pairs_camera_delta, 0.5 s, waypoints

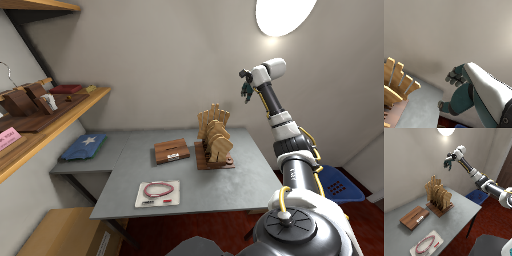R 294 -168 710, -2 68 73, 3 -73 68, 50, tips 15 14 124, 21 79 126, 4 79 125, -12 80 122, -27 82 109. Base. Head -33 36. Camera 696, 1 -79 -61

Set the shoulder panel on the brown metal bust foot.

position x=-123 y=+2 z=+6 rotation rx=-7.2 ry=-2.8 rz=-2.8 grip=-1 thumb thumb_x=-1 thumb_y=+0 thumb_z=+0 index index_x=+0 index_y=+0 index_z=+0 middle middle_x=+0 middle_y=+0 middle_z=+0 little little_x=+0 little_y=+1 little_z=+0 | base forward=+0 left=+0 turn_left=+0.0
